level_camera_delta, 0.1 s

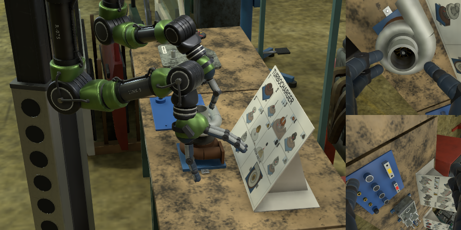R 100 807 1234, 61 76 -24, 78 -63 -3, 126, tips 0 -75 146, 12 74 147, -12 74 147. L 69 823 1600, 0 100 -1, 86 0 -51, 59, tips 0 39 145, 12 -37 147, -12 -37 147. Base. Camera 1028, -1 48 88, 100 2 0

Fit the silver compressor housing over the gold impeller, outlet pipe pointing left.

R500500500500500500500i500500500m500500500 L500462499501500500519t500509500i500490500m500490500 B500500500
